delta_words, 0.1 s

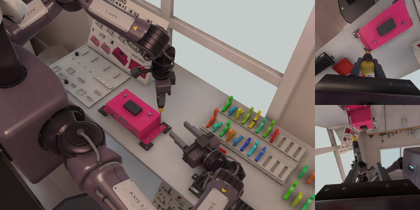R 69 801 553, -62 6 78, -78 -4 -62, 50. L 12 836 717, 0 100 0, -14 0 99, 31. Base. Camera 1038, 0 77 63, 100 0 0

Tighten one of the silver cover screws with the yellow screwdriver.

R right 0 L left 1 down 2 near 3 cw 1 close 31 B500500500
